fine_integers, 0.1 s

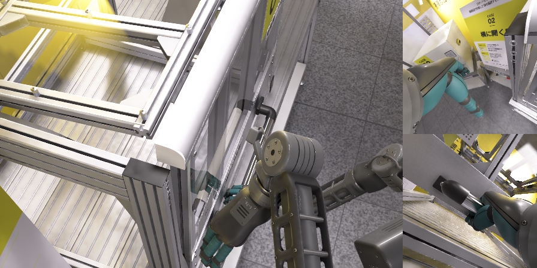R 577 -390 939, 77 -1 -64, 64 -1 77, 0, tips 12 50 120, 20 51 124, 3 51 124, -12 46 120. L 459 -22 1577, 1 -5 -100, -51 -86 3, 96, tips 15 12 123, 21 -106 124, 4 -106 125, -13 -107 122. Camera 356 348 2478, 21 -51 -83, -94 -35 -2
57729,-39005,93863,17109,16863,7974,0,1222,4991,12014,1960,5078,12444,350,5138,12420,-1197,4562,12028,45853,-2206,157680,29869,-8254,412,9600,1503,1196,12309,2112,-10563,12425,396,-10617,12530,-1257,-10692,12153

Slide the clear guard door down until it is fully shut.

56675,-38749,90593,17127,17041,7889,0,1930,7187,10798,1978,3399,11652,468,4293,12011,-1147,4315,11887,45749,-2170,157621,29868,-8256,387,9600,1502,1195,12310,2112,-10562,12425,396,-10616,12531,-1257,-10692,12153
